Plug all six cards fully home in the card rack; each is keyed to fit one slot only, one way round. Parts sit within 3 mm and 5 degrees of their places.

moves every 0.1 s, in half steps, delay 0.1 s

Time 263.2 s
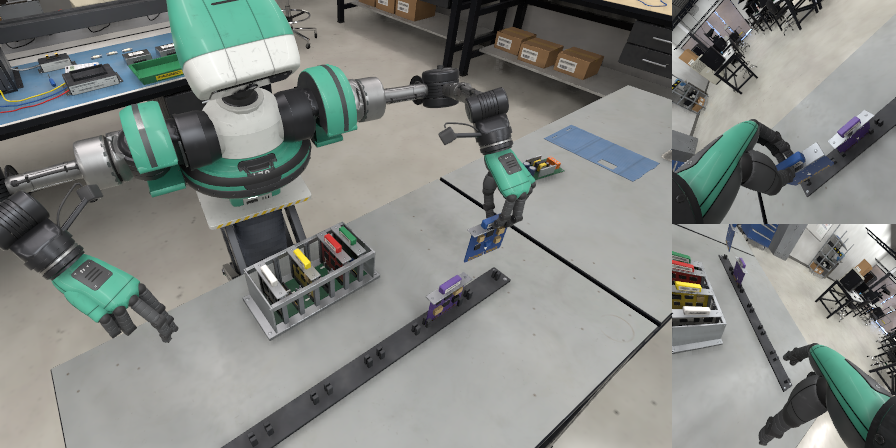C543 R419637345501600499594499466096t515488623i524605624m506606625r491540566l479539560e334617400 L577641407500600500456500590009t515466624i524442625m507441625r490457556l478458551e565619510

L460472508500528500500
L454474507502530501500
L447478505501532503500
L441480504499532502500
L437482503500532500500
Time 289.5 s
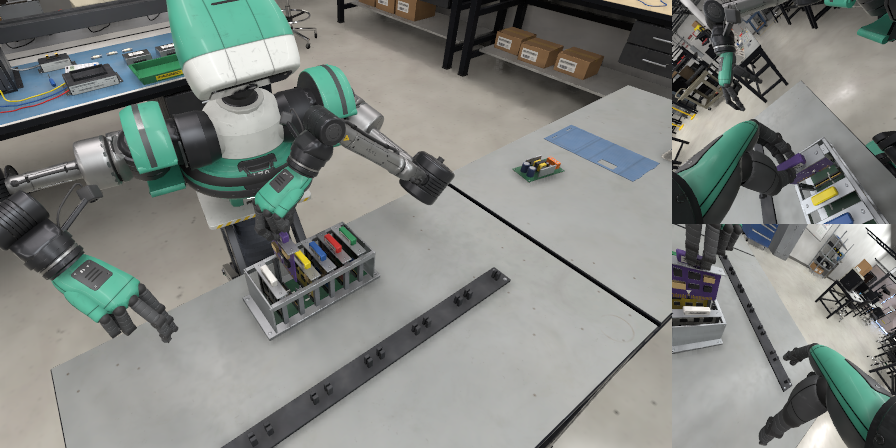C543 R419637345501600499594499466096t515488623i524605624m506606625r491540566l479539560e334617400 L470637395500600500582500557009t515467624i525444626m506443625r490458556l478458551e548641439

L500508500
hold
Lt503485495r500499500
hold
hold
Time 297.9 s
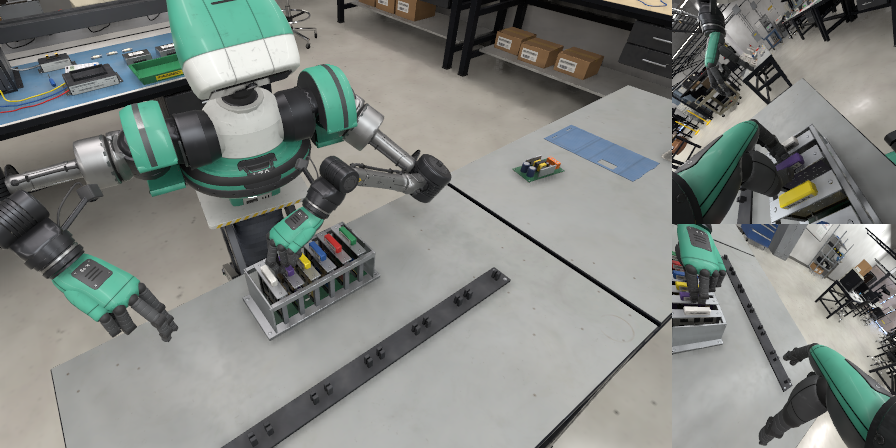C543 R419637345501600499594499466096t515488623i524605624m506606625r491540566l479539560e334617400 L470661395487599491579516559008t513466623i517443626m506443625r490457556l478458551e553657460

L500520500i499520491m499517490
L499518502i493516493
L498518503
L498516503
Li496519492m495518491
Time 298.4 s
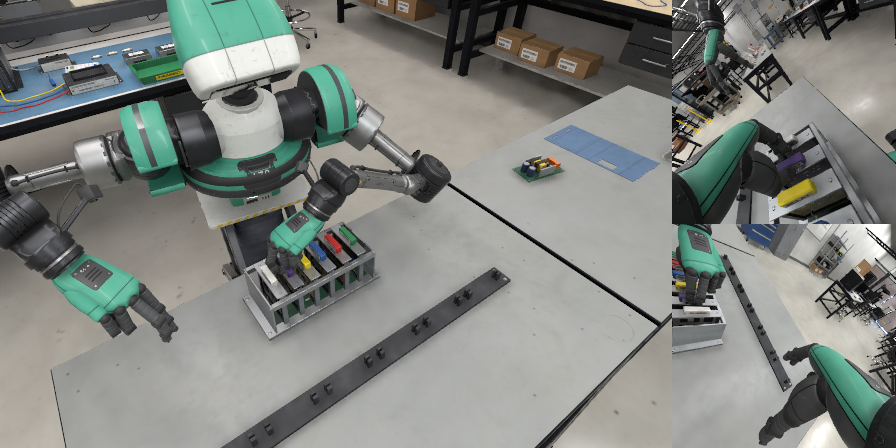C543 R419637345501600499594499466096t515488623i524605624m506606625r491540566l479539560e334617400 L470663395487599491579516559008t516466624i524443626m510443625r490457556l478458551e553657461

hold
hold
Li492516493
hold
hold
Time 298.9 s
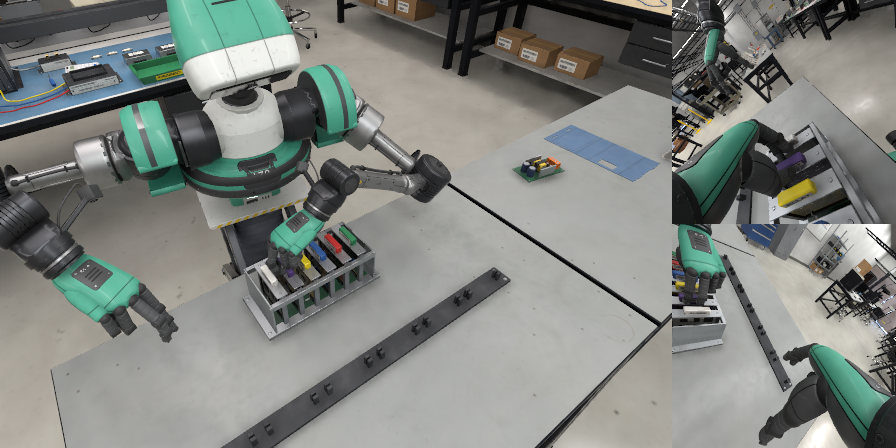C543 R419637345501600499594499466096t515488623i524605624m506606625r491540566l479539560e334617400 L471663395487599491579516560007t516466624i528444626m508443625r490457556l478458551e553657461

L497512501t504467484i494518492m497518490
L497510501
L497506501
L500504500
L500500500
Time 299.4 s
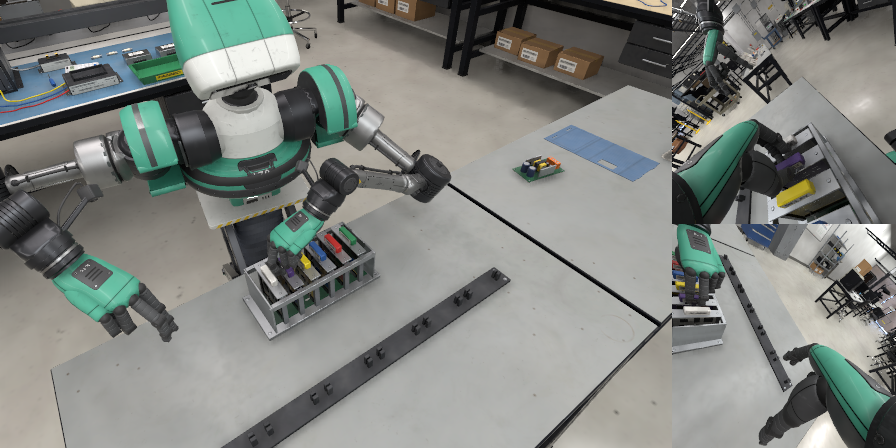C543 R419637345501600499594499466096t515488623i524605624m506606625r491540566l479539560e334617400 L470663395487599491579515559008t515466623i525444626m505442625r490457556l478458551e553657461

L500498500
L501498498
Li495519491m500517491
hold
hold
Lt502482494i496509497m501509496
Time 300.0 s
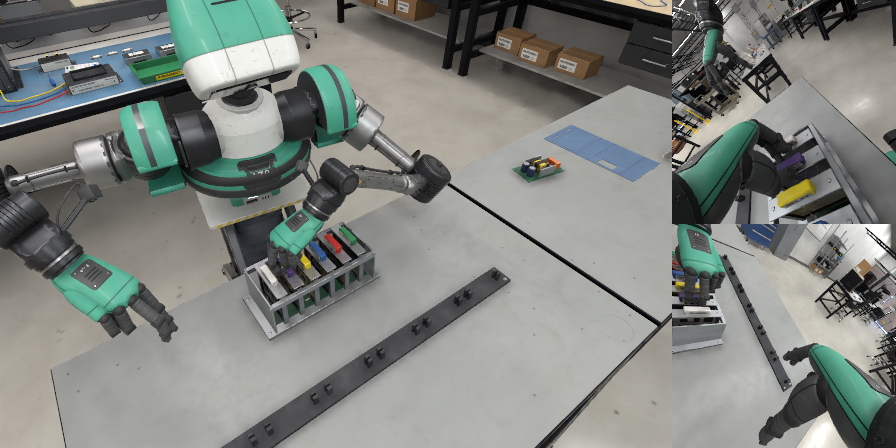C543 R419637345501600499594499466096t515488623i524605624m506606625r491540566l479539560e334617400 L470663395488599492579515559008t515466624i527444626m504443625r490457556l478458551e553657461

Lt499500500i499500500m501500500
Lt499501500i499499500m500499500
Lt500501500i500499500m500499500
Lt500501499i500498499m500498499
Lt500502499i500497499m500498499
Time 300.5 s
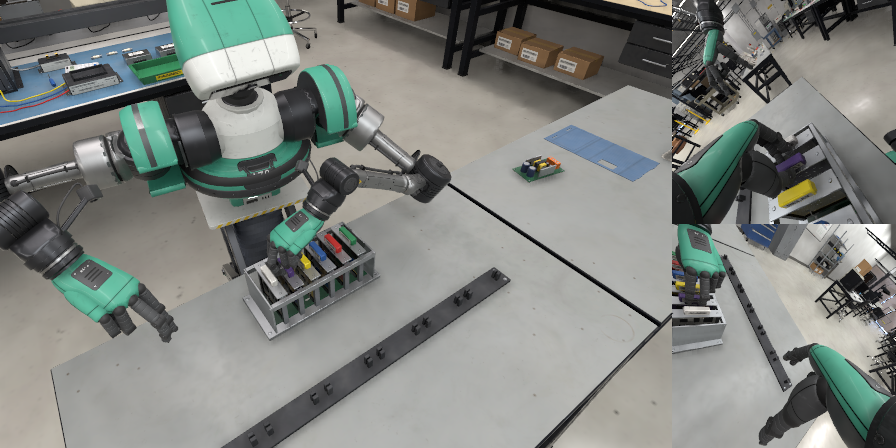C543 R419637345501600499594499466096t515488623i524605624m506606625r491540566l479539560e334617400 L470662395487599491579515559012t515468624i526442626m504441626r490457556l478458551e553657461

Lm500498500
hold
Lt500499501i499497500m501499500r500500503l500500503
Li498498500r500501504l501502505
Li498499500r500502507l501503506
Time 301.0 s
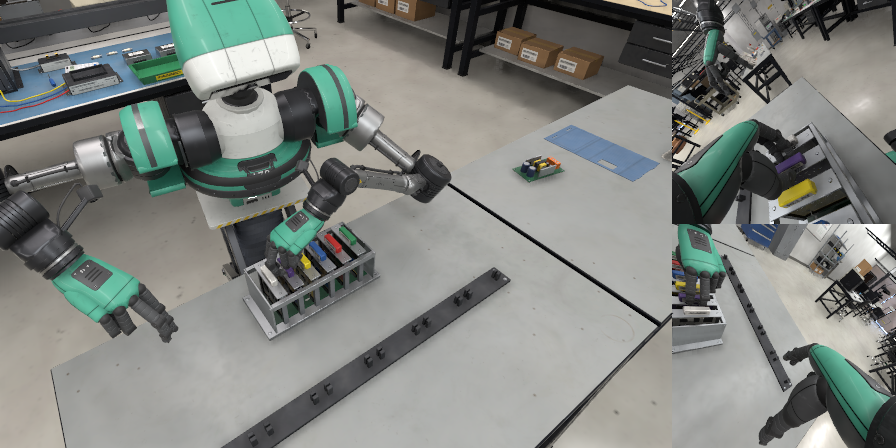C543 R419637345501600499594499466096t515488623i524605624m506606625r491540566l479539560e334617400 L470662395487599492579515559017t515470623i526438625m505438625r490457557l478458552e553657461

Lm501500500l500501503
Lr499500503l500500502
L499498502t500503500i500497500m501496500r500500502l500500502
L501494503t500509500i500491500m500491500
L502488501t500514500i500486500m500486500
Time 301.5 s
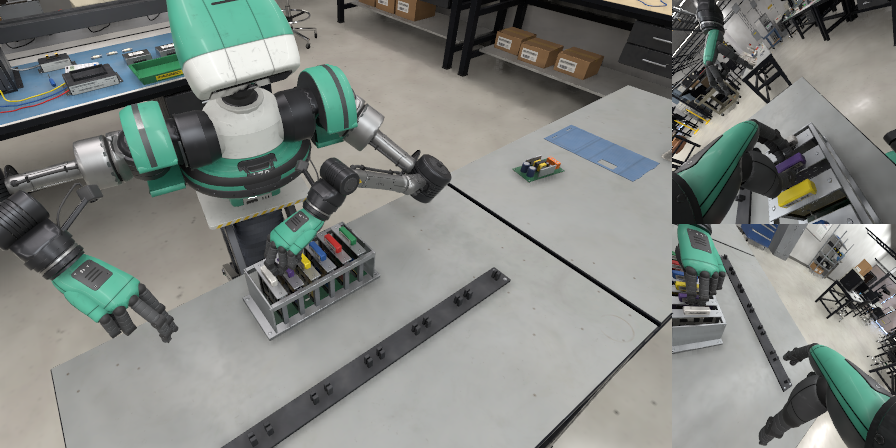C543 R419637345501600499594499466096t515488623i524605624m506606625r491540566l479539560e334617400 L470662395487599492579515559018t515470624i524437625m506437625r490459564l478460558e553657461

L502478501t500517500i500484500m500484500r500501501
L503468502t500522500i500483500m500483500l501500501
L502460504t500528499i500479499m500483500
L505454503t500532498i500484500m500482500
L506450501t500522497i500487500m500483500
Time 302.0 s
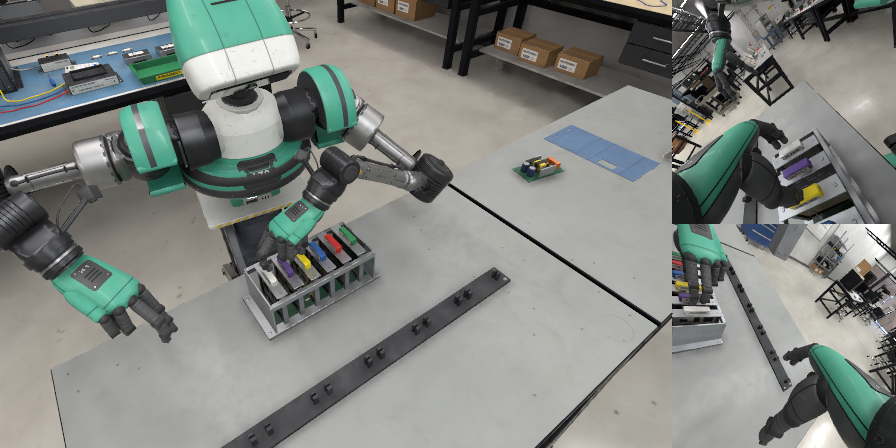C543 R419637345501600499594499466096t515488623i524605624m506606625r491540566l479539560e334617400 L471656396487599491579515559068t515494624i524411625m506412625r490460566l479461560e554655458

L506448499t500508499i500492500m500487500
L509450501t500499500i500494499
L517450503500498500500
L525458506501496498500
L531464507501494498500
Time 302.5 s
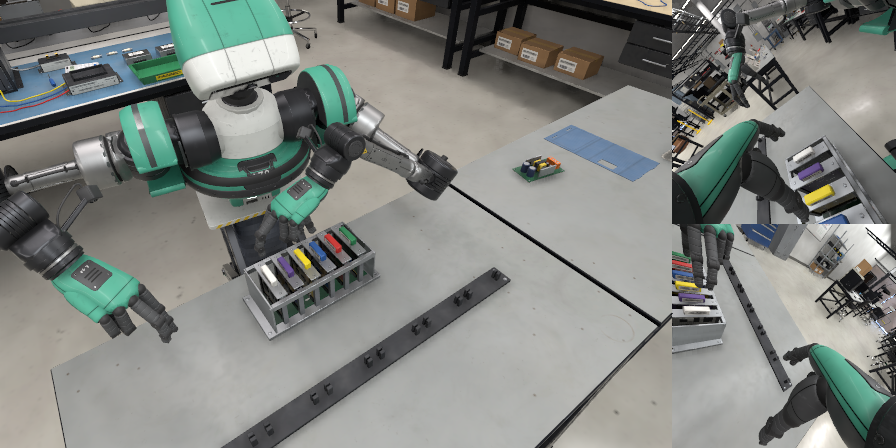C543 R419637345501600499594499466096t515488623i524605624m506606625r491540566l479539560e334617400 L474642396488599491579515560096t515513622i524395625m506394625r490460566l479461560e554649453

L536474506503492499500i500499500
L541484506503492499500
L547494508503492499500
L550498510501492498500
L555500510502490497500
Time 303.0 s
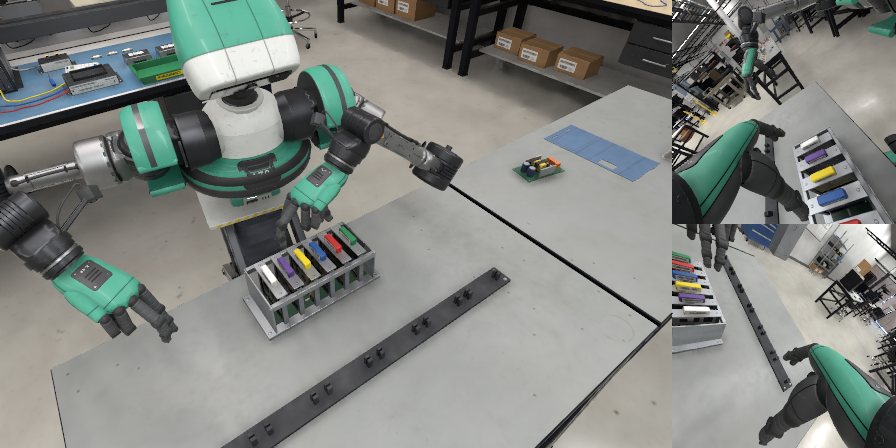C543 R419637345501600499594499466096t515488623i524605624m506606625r491540566l479539560e334617400 L484638398489599492575514565096t515512623i524396625m506394625r490460566l479461560e558645458

L557500510502488497500
L560500509504488498500
L565500509504488498500
L566500511504486498500
L566500510504486498500
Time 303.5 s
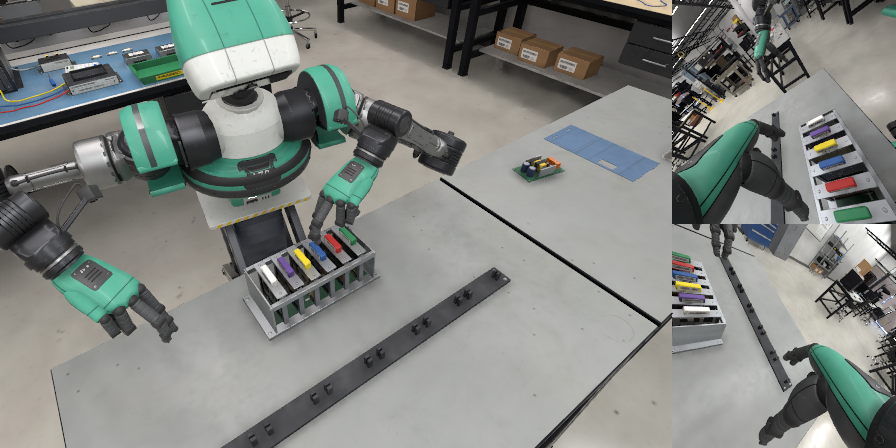C543 R419637345501600499594499466096t515488623i524605624m506606625r491540566l479539560e334617400 L499638400492599493568511573096t515512623i524396625m506394625r490460566l479461560e563644470

L567500513504486498500
L567500513502486497500
L569500514502486497500
L570498513504486498500
L570498513504486498500
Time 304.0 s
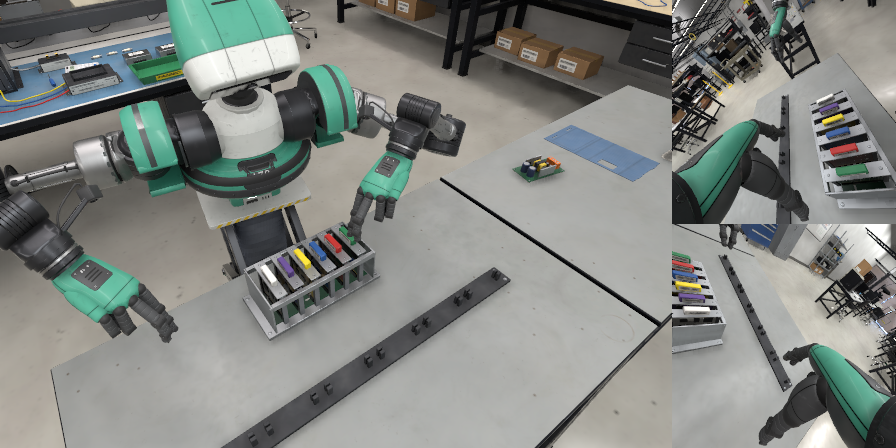C543 R419637345501600499594499466096t515488623i524605624m506606625r491540566l479539560e334617400 L515638403494600494559508580096t515512623i524396625m506394625r490460566l479461560e566641484

L567498513504486498500
L567500513502486497500
L566502511503486495500
L565500509505486496500
L560498509504488498500
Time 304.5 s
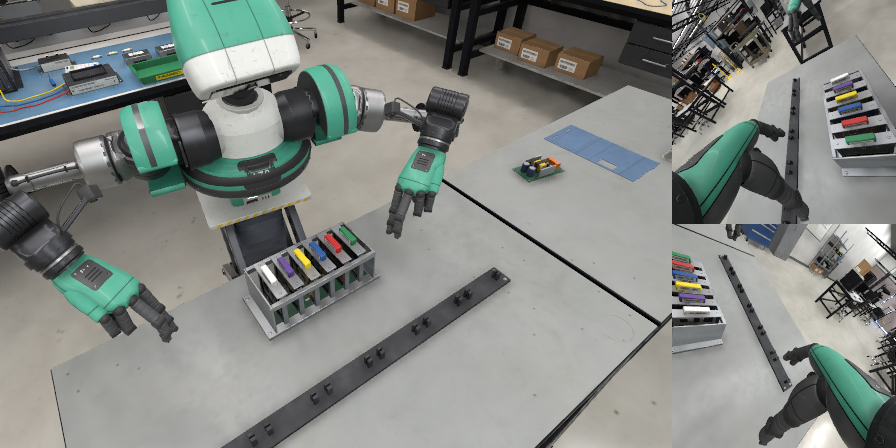C543 R419637345501600499594499466096t515488623i524605624m506606625r491540566l479539560e334617400 L534638407497600497548504588096t515512623i524396625m506394625r490460566l479461560e567636497

L557500510504488498500
L555500510502488497500
L550500510502490497500
L547500508501490498500
L541500506501492498500
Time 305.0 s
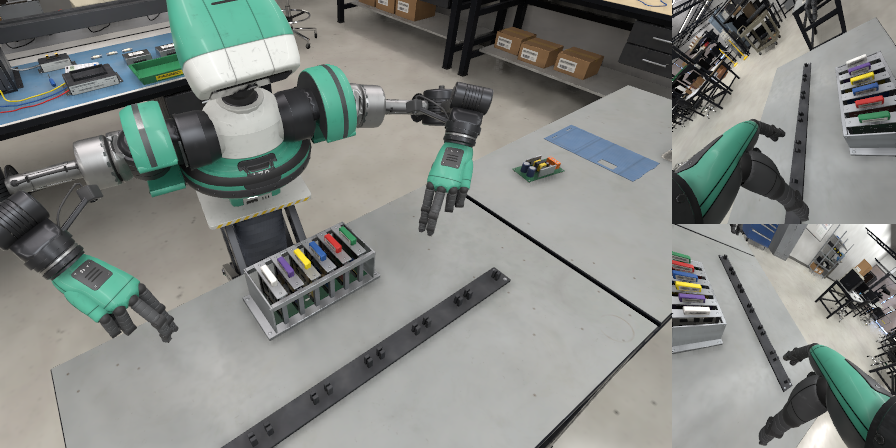C543 R419637345501600499594499466096t515488623i524605624m506606625r491540566l479539560e334617400 L548638409499600499539502592096t515512623i524396625m506394625r490460566l479461560e566631503

L536500506501492498500e498484515
L527500505501494498500
L522500506501496498500
L514500504501498498500
L511500502
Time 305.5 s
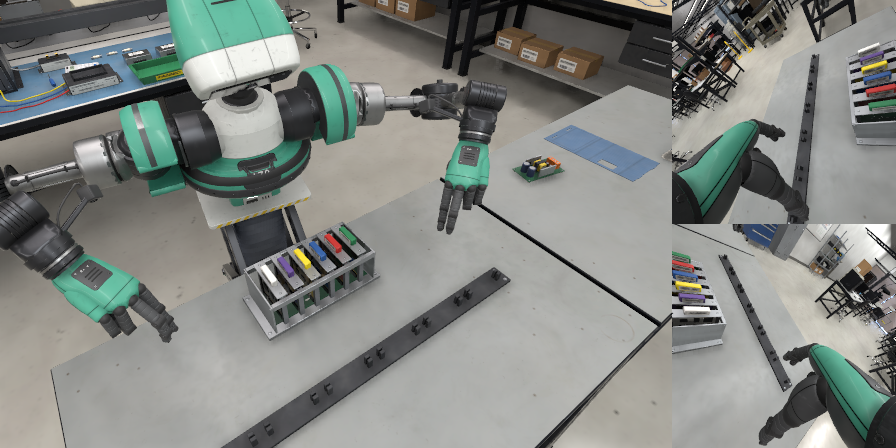C543 R419637345501600499594499466096t515488623i524605624m506606625r491540566l479539560e334616400 L555638410500600499534501594096t515512623i524396625m506394625r490460566l479461560e566628507

L504500500500498500500
hold
hold
hold
hold
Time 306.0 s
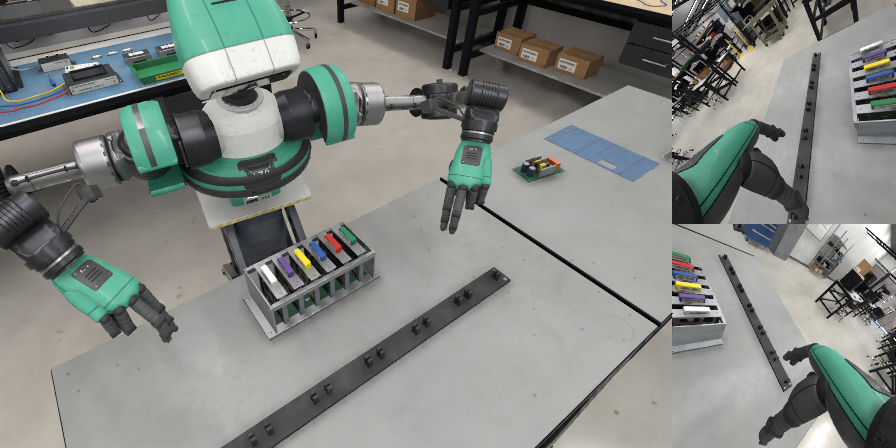C543 R419637345501600499594499466096t515488623i524605624m506606625r491540566l479539560e334616400 L557638411500600499533501594096t515512623i524396625m506394625r490460566l479461560e565628507

hold
hold
hold
hold
hold
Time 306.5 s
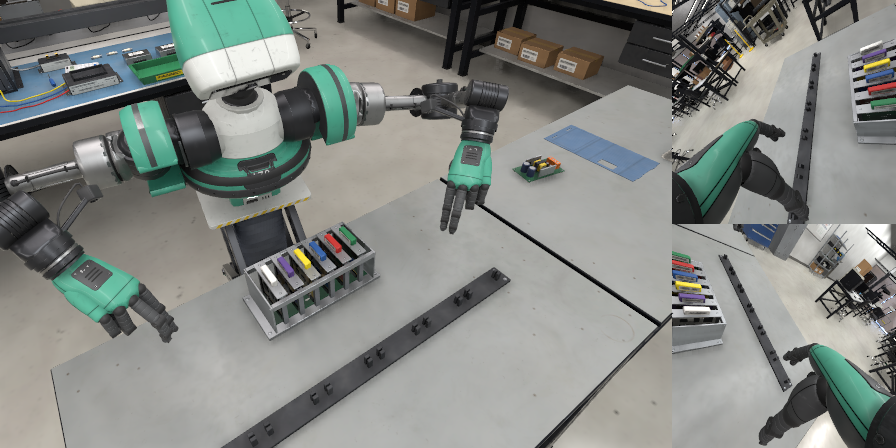C543 R419637345501600499594499466096t515488623i524605624m506606625r491540566l479539560e334616400 L557638411500600499533500594096t515512623i524396625m506394625r490460566l479461560e565628507

done
